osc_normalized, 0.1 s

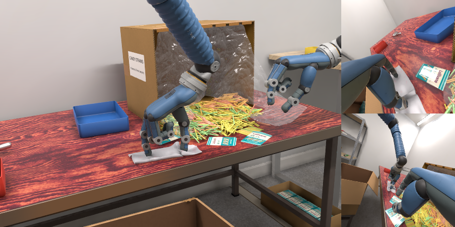R 498 66 145, 4 49 -87, 38 80 47, 15, tips 26 46 198, 31 103 200, 8 71 120, -19 64 106. L 608 445 28, 0 0 -100, -24 -97 0, 63, tips 28 -13 199, 27 -135 201, 11 -70 111, -19 -65 98. Camera -400 870 473, 87 -39 -29, -42 -90 -6

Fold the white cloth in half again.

[0.000, 0.000, 0.000, 0.000, 0.000, 0.000, 0.81, 0.000, 0.000, 0.000, 0.011, -0.002, 0.000, 0.000, 0.000, 0.000, 0.000, 0.000, 0.000, -0.007, 0.020, 0.002, -0.002, -0.001, -0.111, 0.15, 0.000, 0.000, 0.000, 0.000, 0.000, 0.000, 0.000, 0.000, -0.011, 0.000, -0.001, -0.008]
